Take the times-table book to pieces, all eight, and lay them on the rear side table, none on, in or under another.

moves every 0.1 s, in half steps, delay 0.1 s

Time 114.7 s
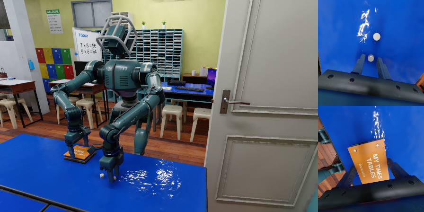C519 R395619431505600500477501403089e349557486 L453622387502600500526499597034e495548446

R502490499 L500488500
R500490500 L499488498
R498488501 L499488498
R497488499 L500490500
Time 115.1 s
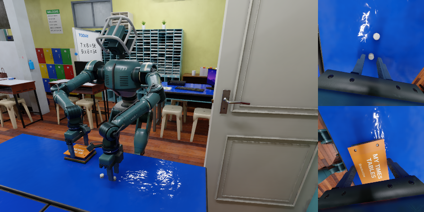C519 R395617431505600500477501403089e349556486 L453619387502600500526499597034e496546445

R499488498 L500490500
R500490500 L500492500
hold
hold
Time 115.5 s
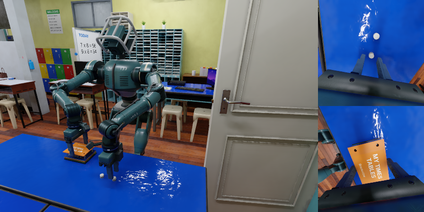C519 R395615431505600500477501403089e349555486 L453617387502600500526499597034e496545445

L500500500
hold
R494498500 L499496503500500500507
R482496503 L494490507
R464494508498498501500 L490482513500500500519
R449492513 L484474518
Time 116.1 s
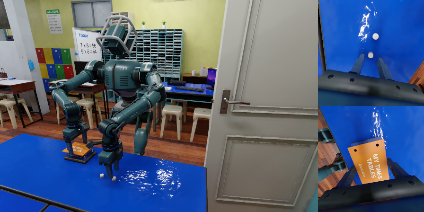C519 R393614431505600500477501403089e347555487 L452616387502600500526499597041e497544445

R439494515500498500500 L477474523500500500513
R434498519 L470480528
R431500521 L461488532500500500506
R429502521 L450494536
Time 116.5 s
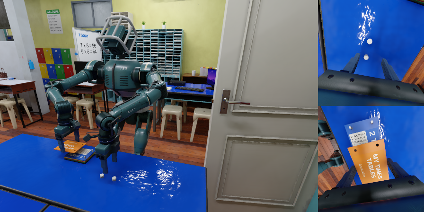C519 R380613434504600499479500402089e336554492 L447611393502600500526499597063e498541445

R428504520 L445498539500500500506e477490497
R427502518 L443500539
R428500520 L445500539500500500506
R431500521 L446502538
